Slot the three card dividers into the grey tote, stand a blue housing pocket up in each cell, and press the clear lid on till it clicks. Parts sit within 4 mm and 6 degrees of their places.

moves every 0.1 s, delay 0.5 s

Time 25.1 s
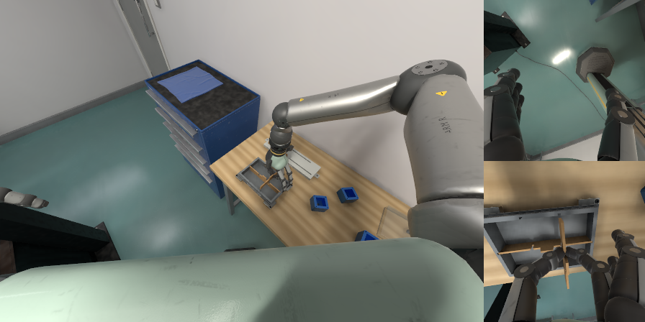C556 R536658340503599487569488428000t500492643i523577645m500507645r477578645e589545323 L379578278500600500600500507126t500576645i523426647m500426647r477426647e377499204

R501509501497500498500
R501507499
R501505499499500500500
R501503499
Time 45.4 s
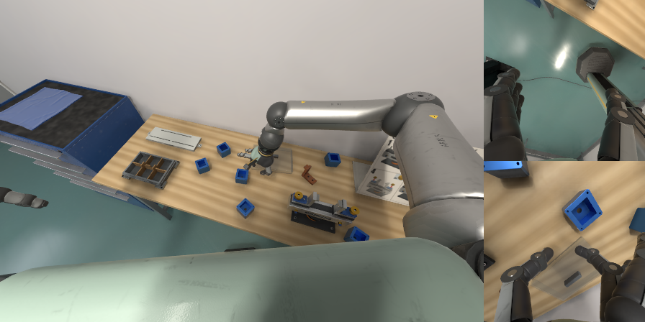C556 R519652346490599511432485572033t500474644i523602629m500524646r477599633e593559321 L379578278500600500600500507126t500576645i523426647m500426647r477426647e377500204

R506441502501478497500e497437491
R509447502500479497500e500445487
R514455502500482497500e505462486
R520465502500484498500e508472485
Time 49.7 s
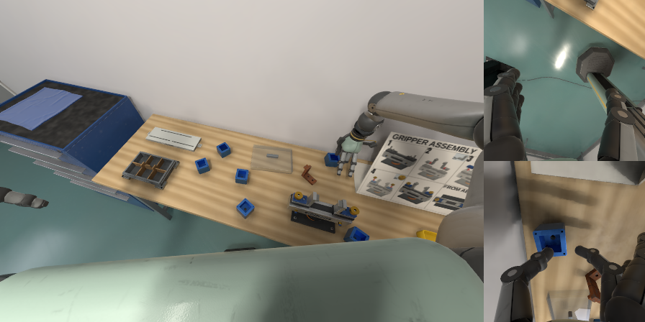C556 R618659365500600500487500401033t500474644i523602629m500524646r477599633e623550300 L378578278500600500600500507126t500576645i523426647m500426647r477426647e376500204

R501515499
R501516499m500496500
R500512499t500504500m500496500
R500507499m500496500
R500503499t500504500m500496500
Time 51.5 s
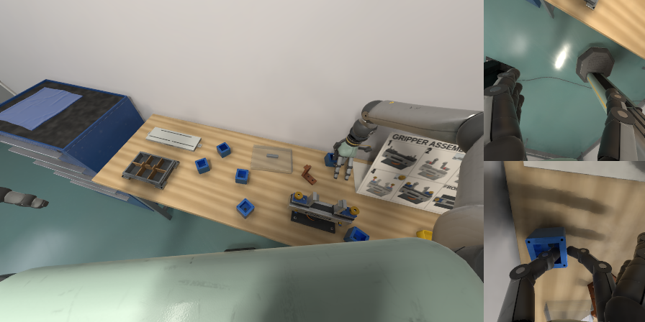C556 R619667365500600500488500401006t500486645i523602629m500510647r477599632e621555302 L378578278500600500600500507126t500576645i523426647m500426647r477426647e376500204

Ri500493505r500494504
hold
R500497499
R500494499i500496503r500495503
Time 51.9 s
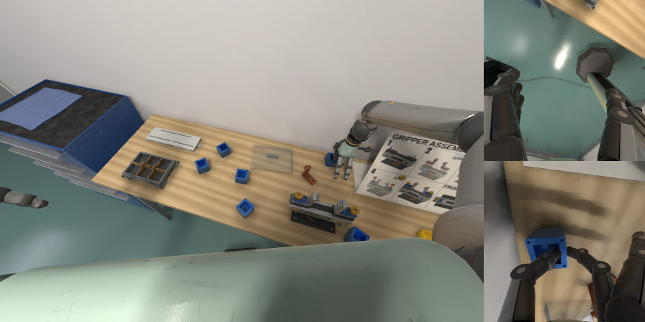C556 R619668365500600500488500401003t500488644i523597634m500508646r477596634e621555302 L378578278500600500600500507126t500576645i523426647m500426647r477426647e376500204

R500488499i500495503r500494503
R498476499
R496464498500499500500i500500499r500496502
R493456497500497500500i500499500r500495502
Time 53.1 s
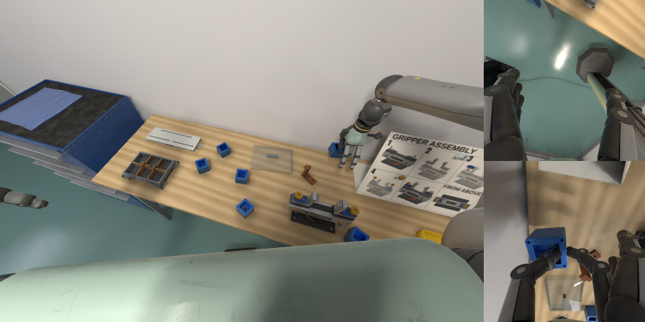C556 R612642364500600500493500400003t500488643i523582644m500508646r477579644e626542296 L378578278500600500600500507126t500576645i523426647m500426647r477426647e376500204

R441500485500495500500e483499518
R440501483500495501500e481500519
R441500482500495501500e478499520
R441498482500495501500e473498522
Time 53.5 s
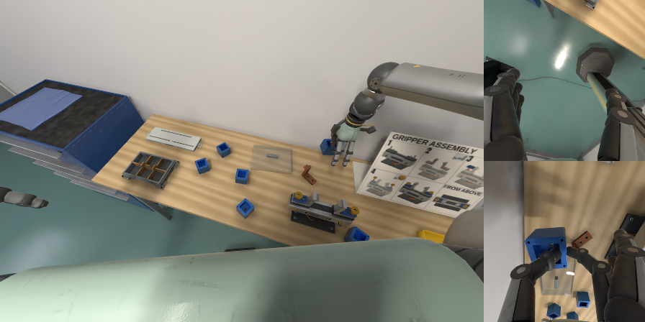C556 R594636360500600500500500400003t500488643i523580645m500508646r477579644e623539298 L378578278500600500600500507126t500576645i523426647m500426647r477426647e376499204

R441496483500495500500e468497524
R442497484500495500500e464495524
R441498484500495501500e459489523
R443499484500495501500e457491521
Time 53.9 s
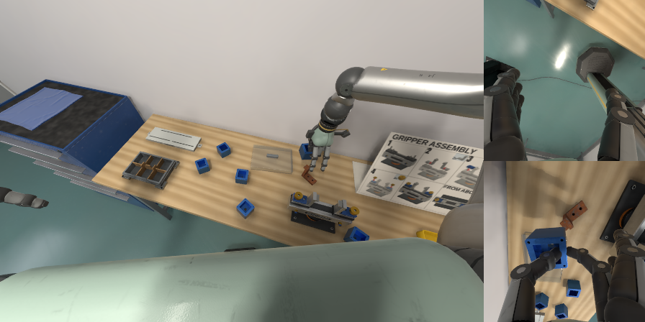C556 R569637353500600500507500400003t500488643i523580645m500508646r477579644e616539306 L378578278500600500600500507126t500576645i523426647m500426647r477426647e376500204

R444501484500494501500e455499520 L501499498
R448506485500495501500e458505517
R455511488501496501500
R467516490
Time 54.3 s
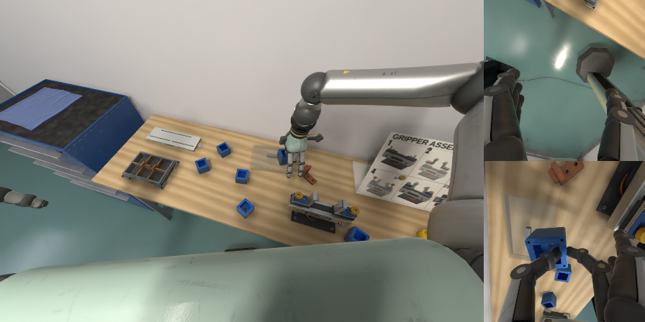C556 R539636346500600500515499401003t500488643i523580645m500508646r477579644e600536317 L379578278500600500600500507126t500576645i523426647m500426647r477426647e376500204

R480517494500499500500
R491513496
R497508498
R501503499
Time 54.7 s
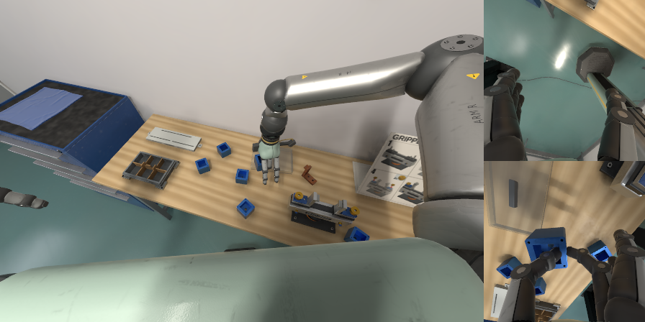C556 R519639340500600499522499402003t500488643i523580645m500508646r477579644e581537324 L379578278500600500600500507126t500576645i523426647m500426647r477426647e377500204

hold
hold
hold
hold
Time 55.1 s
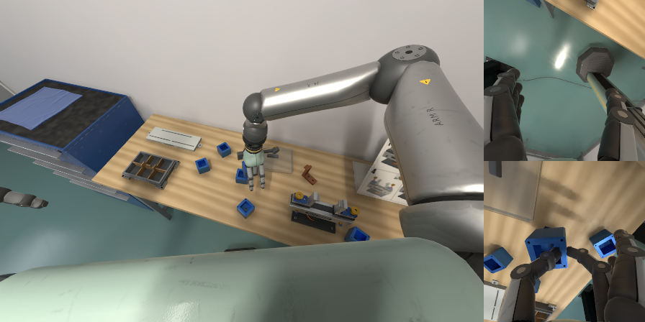C556 R510645338501600499524499403003t500488643i523580645m500508646r477579644e575541326 L379578278500600500600500507126t500576645i523426647m500426647r477426647e377500203

hold
hold
R502498499
hold
hold
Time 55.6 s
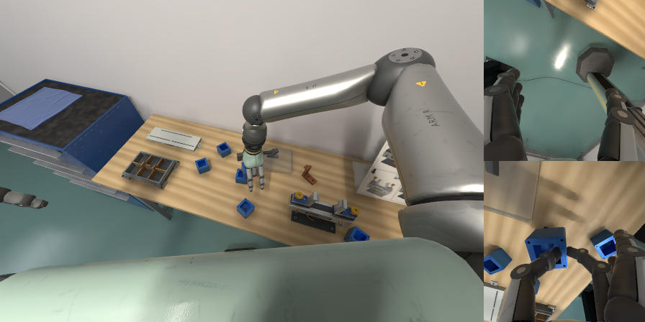C556 R510646338500600499524499403003t500488643i523580645m500508646r477579644e575542326 L379578278500600500600500507126t500576645i523426647m500426647r477426647e377500204

R501499499
hold
B500503499
B500507497
B500513494
B501519492
B501524490
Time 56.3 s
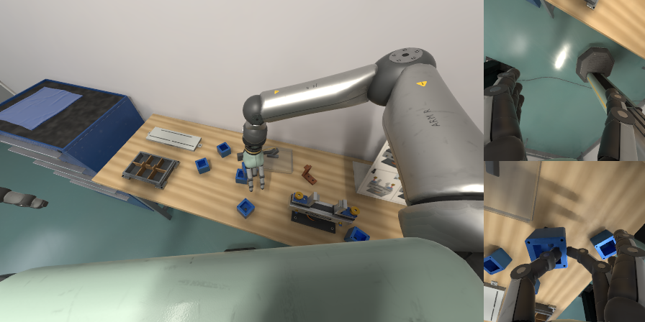C556 R511646338500600499524499403003t500488643i523580645m500508646r477579644e575542326 L379578278500600500600500507126t500576645i523426647m500426647r477426647e377500204

B501529487
B501534485
B502538483
B502543482
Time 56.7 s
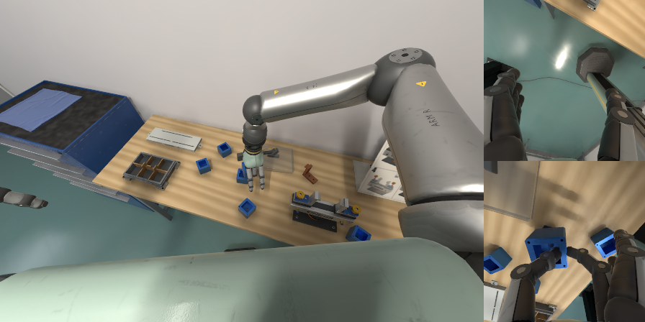C556 R510646338500600499524499403003t500488643i523580645m500508646r477579644e574542326 L378578278500600500600500507126t500576645i523426647m500426647r477426647e375500204

B502546480
B503550478
B503554476
B503557475
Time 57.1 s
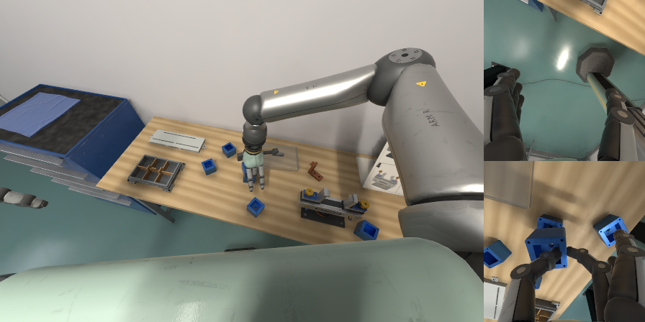C556 R510646338500600499524499403003t500488643i523580645m500508646r477579644e576542327 L378578278500600500600500507126t500576645i523426647m500426647r477426647e379500203

B503558475
B503561474
B503563473
B503565472
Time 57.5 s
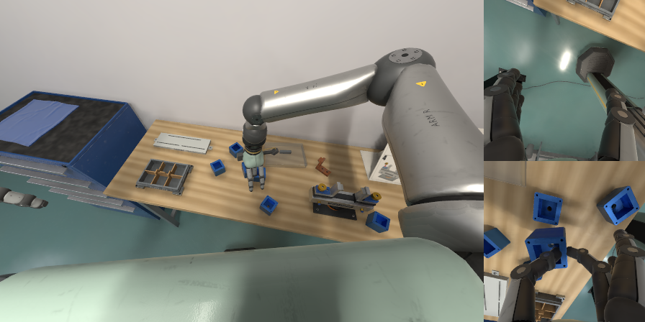C556 R510646338500600499524499403003t500488643i523580645m500508646r477579644e577542327 L378578278500600500600500507126t500576645i523426647m500426647r477426647e379500203

B504565471
B504567471
B504566472
B503566471
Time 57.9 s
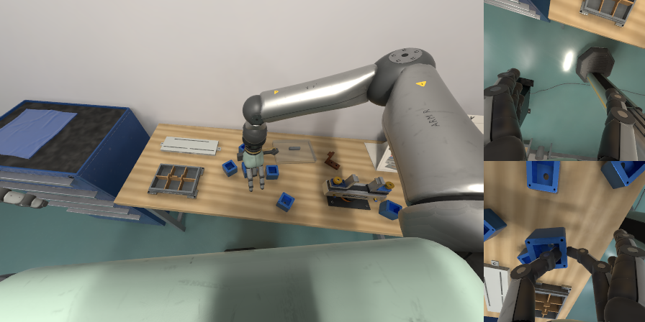C556 R510646338500600499524499403003t500488643i523580645m500508646r477579644e575542327 L379578278500600500600500507126t500576645i523426647m500426647r477426647e376500204

B503564472
B503563472
B504560474
B503559475
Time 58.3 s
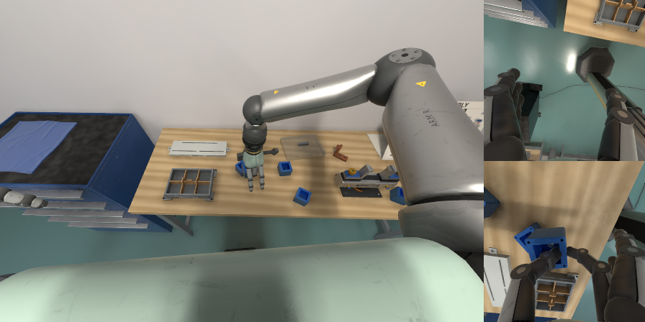C556 R511646338500600499524499403003t500488643i523580645m500508646r477579644e578542327 L379578278500600500600500507126t500576645i523426647m500426647r477426647e381500203

B503556475
B503553476
B503551478
B502547480
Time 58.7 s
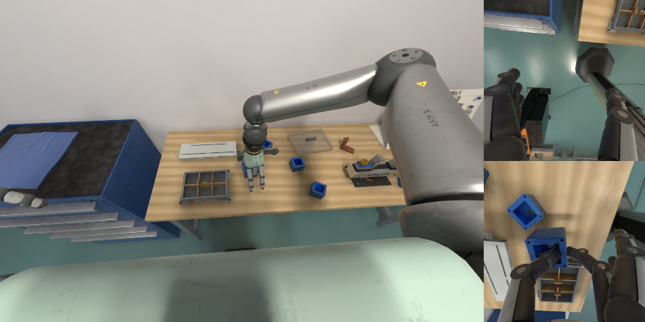C556 R511646338500600499524499403003t500488643i523580645m500508646r477579644e576542327 L379578278500600500600500507126t500576645i523426647m500426647r477426647e377500204

B501544481
B501538483
B502534485
B502529488
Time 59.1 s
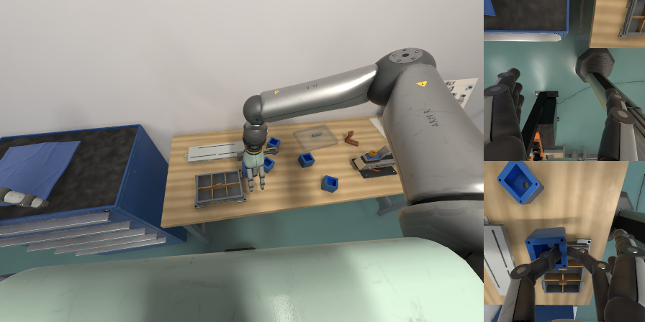C556 R511646338500600499524499403003t500488643i523580645m500508646r477579644e578542327 L379578278500600500600500507126t500576645i523426647m500426647r477426647e380499203

B501523490
B500519492
B500514494
B500508496
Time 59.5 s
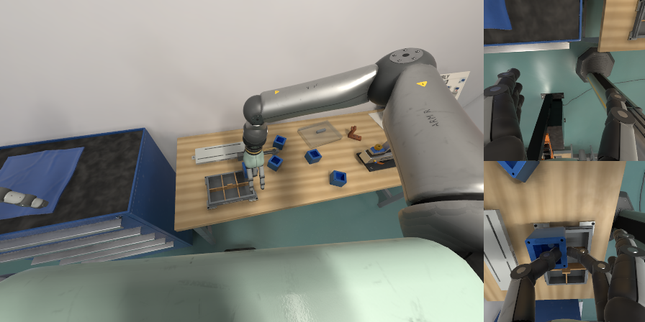C556 R511646338500600499524499403003t500488643i523580645m500508646r477579644e577542327 L379578278500600500600500507126t500576645i523426647m500426647r477426647e379500203

hold
hold
R502498499
R501495499
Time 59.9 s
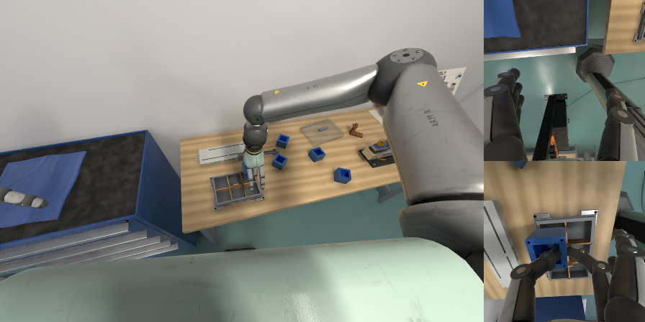C556 R511646338500600499524499403003t500488643i523580645m500508646r477579644e576542326 L379578278500600500600500507126t500576645i523426647m500426647r477426647e377499203

R499494499
R498502499
R498512500
R500520501
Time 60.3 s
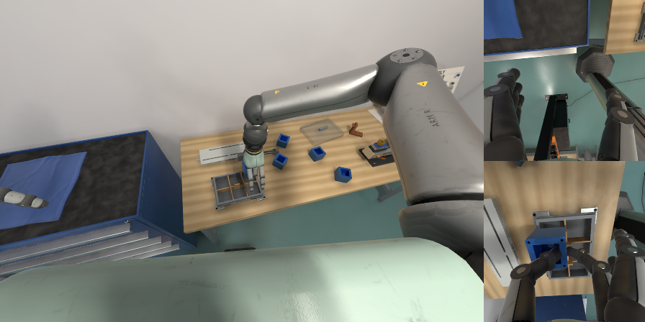C556 R511646338500600499524499403003t500488643i523580645m500508646r477579644e575542326 L379578278500600500600500507126t500576645i523426647m500426647r477426647e377499204

R502521501
R502516500501500501500
R501508500
hold
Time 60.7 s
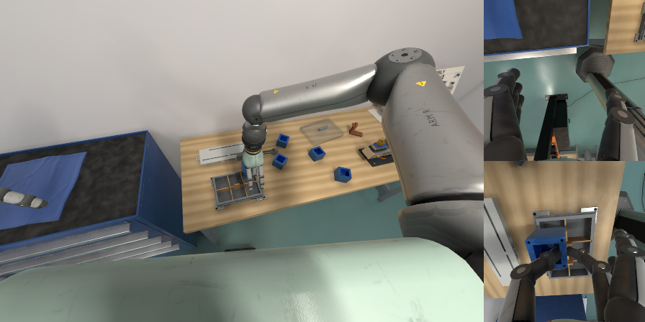C556 R510648338500600499524499403003t500488643i523580645m500508646r477579644e574543327 L379578278500600500600500507126t500576645i523426647m500426647r477426647e377500204

R500499498
hold
hold
R502501499
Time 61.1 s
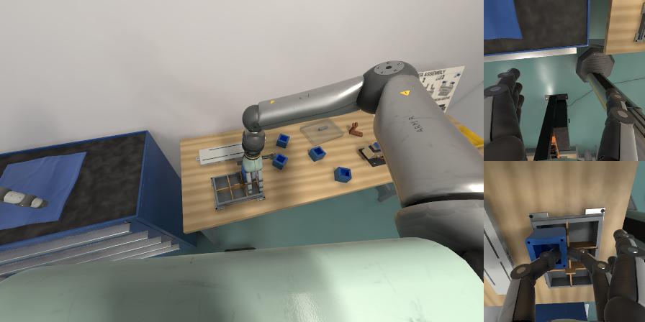C556 R510656339500600500524500403003t500488643i523580645m500508646r477579644e573548327 L379578278500600500600500507126t500576645i523426647m500426647r477426647e377500203

R503504499501499500500
R502506498
R501507498
R501506499
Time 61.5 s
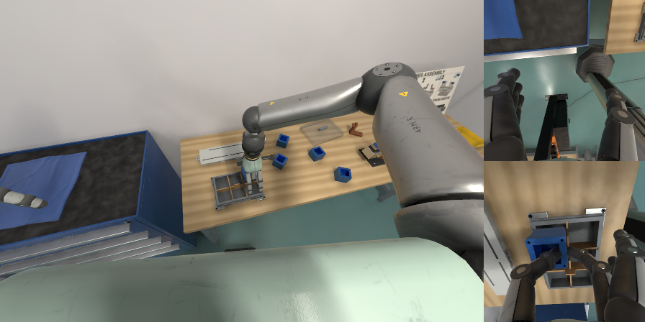C556 R510656339500600500524500403003t500488643i523580645m500508646r477579644e573548327 L379578278500600500600500507126t500576645i523426647m500426647r477426647e377500204

R502504500
hold
R501500499
hold
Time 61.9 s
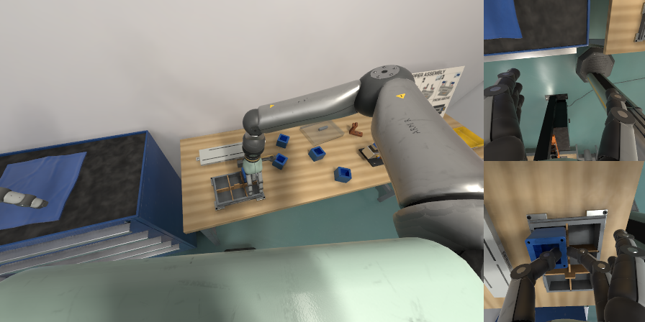C556 R510659339500600500525500403003t500488643i523580645m500508646r477579644e573550327 L379578278500600500600500507126t500576645i523426647m500426647r477426647e377500204

R501498499
hold
hold
R501502499500501501500
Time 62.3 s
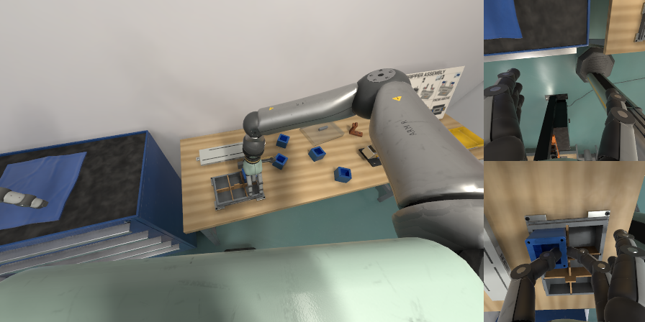C556 R510660339500600500525500403003t500488643i523580645m500508646r477579644e573551327 L379578278500600500600500507126t500576645i523426647m500426647r477426647e377500203

R501506500
R501509500
R501509499
R502508499
R502506499
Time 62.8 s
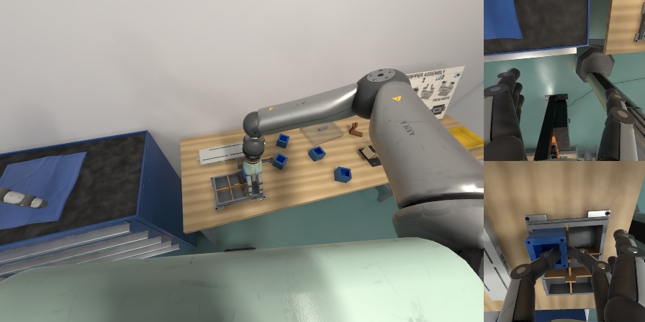C556 R511661339500600500524500403003t500488643i523580645m500508646r477579644e573551327 L379578278500600500600500507126t500576645i523426647m500426647r477426647e377500204

R501503498
R501501498
hold
hold
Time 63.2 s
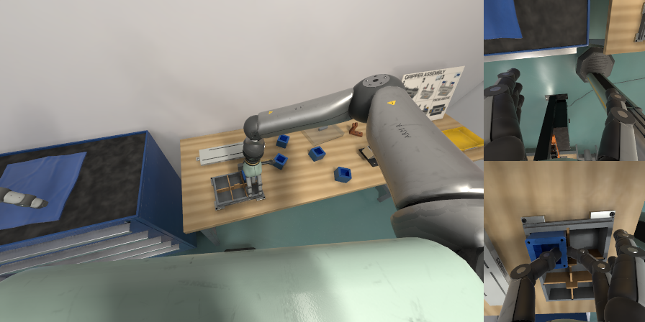C556 R511666339499600500524500403003t500488643i523580645m500508646r477579644e573554327 L379578278500600500600500507126t500576645i523426647m500426647r477426647e377500203

R501501499t500516493m500476487
Rt500500501m500499500
Rt500499500m500500501
R501500499m500500499
Rt500500499m500500499
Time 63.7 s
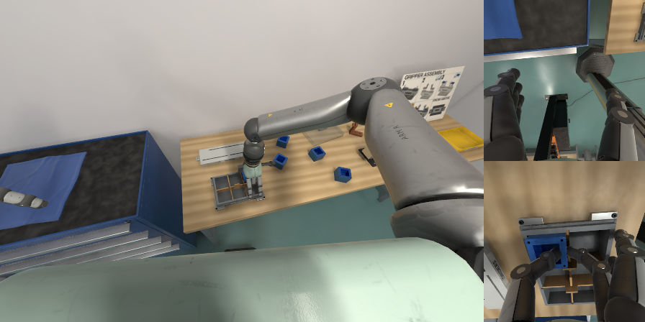C556 R511667339499600500524500403003t500488644i523580645m500509646r477579644e573555327 L379578278500600500600500507126t500576645i523426647m500426647r477426647e377500204

R501498499t500499499m500500499
R501494499t500495500i500501499m500504500r500502499
R501488499t500489500i500512493m500511500r500512494
R503482500t500487501i500514492m500514500r500517490
R507477503500502500500t500491501i500513491m500510501r500516490e507484500
R517478508500508500500t500497501i500509493r500512491e516482498
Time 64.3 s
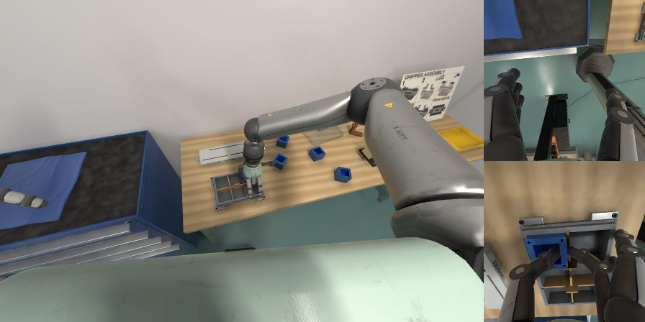C556 R511666339499600500524500403008t500485644i523580645m500511646r477579644e573555327 L379578278500600500600500507126t500576645i523426647m500426647r477426647e377500204

R529480514500514500500i500508494r500508494
R541485517499519500500i500508494r500505496
R549489519499523500500r500503497
R554492523500526500500
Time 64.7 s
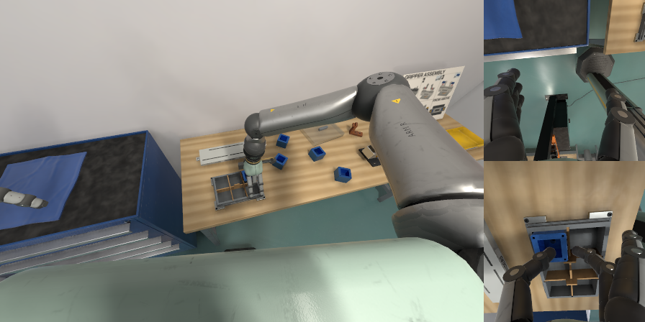C556 R512659340499600500523500403031t500474644i523593637m500523646r477593636e575550327 L379578278500600500600500507126t500576645i523426647m500426647r477426647e377500204

R557494526500528500500
R558496528500529500500
R557498528500529500500i500501499e524499487
R557499526500529499500
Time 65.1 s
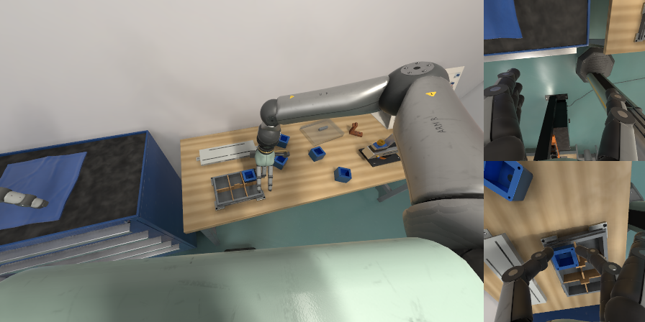C556 R531652348499600500490500400032t500474645i523602630m500524647r477601630e589546323 L379578278500600500600500507126t500576645i523426647m500426647r477426647e377500204

R557500527500529499500
R556502526500528500500
R557502526500528500500
R554505524500527499500
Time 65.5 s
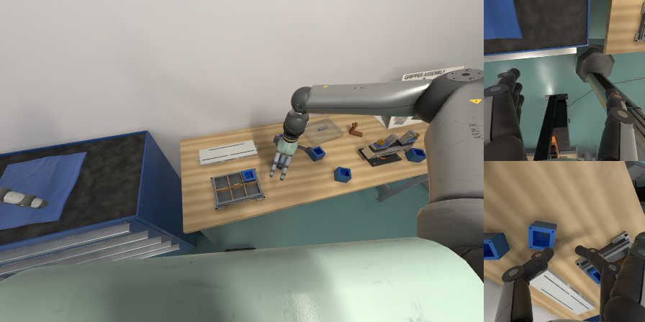C556 R552652359499600500454499411032t500474645i523602630m500524647r477602629e603546316 L379578278500600500600500507126t500576645i523426647m500426647r477426647e376500204

R549507522500524499500
R537510517501517499500
R525512511501510499500
R513511505
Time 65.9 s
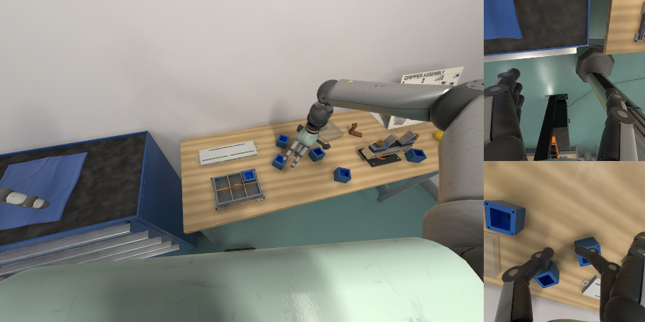C556 R580653373499600499417499444032t500474645i523601630m500524647r477602629e609549312 L379579278500600500600500507126t500576645i523426647m500426647r477426647e376500204

R506508501501501500500
R502504499
hold
hold
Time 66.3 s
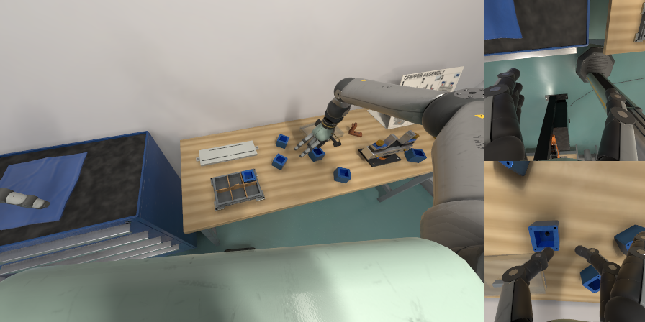C556 R594657379500600499407500463032t500474645i523601630m500524647r477602629e607554313 L379579278500600500600500507126t500576645i523426647m500426647r477426647e376500203

hold
hold
hold
R499499499
